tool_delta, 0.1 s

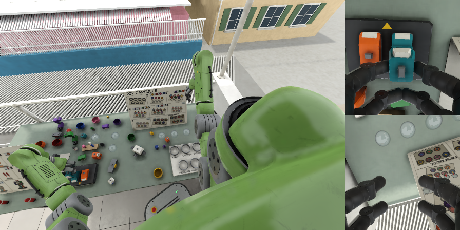R 137 575 534, 0 100 -1, -99 0 12, 40, tips 19 -28 146, 18 28 146, -18 28 146, -18 -28 146. L -583 758 154, 0 100 0, -99 0 -17, 25, tips 19 19 146, 18 -22 146, -18 -5 141, -18 5 141. Base. Camera 851, 0 82 58, 100 0 0

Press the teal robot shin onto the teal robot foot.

R500501500500500500501t500500500i500500500m500500500r500500500 L500500501500499500501t500502500i500500500m500499500r500501500 B500500500
